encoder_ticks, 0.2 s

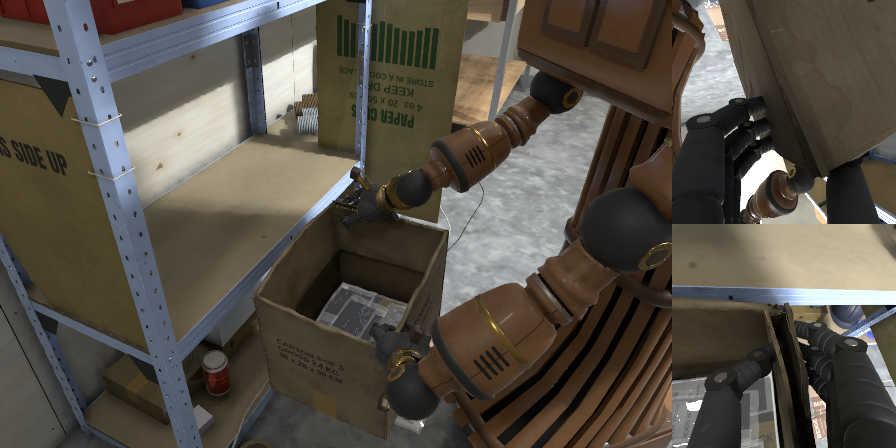R joints -24 3 89 124 54 -14, 328 -415 536, 35 -69 -63, -75 -61 25, 7, tips 0 -12 145, 23 14 147, 0 13 147, -23 11 146. L joints 17 -8 31 53 -80 114, 364 -47 511, -30 -84 -45, 79 -48 37, 11, tips 0 11 144, 23 -23 146, 0 -18 146, -23 -13 146. Torso joints 686. Camera 680 536 1204, -26 -78 -57, -95 32 0
1770,2077,3059,3455,2659,1893,7,0,-12,145,23,14,147,0,13,147,-23,11,146,2241,1961,2397,2650,1139,3341,11,0,11,144,23,-23,146,0,-18,146,-23,-13,146,686

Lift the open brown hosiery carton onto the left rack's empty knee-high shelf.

1774,2074,3049,3447,2656,1899,0,0,8,134,23,1,142,0,0,142,-23,1,142,2256,1964,2361,2662,1154,3319,0,0,-9,134,23,-13,143,0,-6,142,-23,-1,142,698
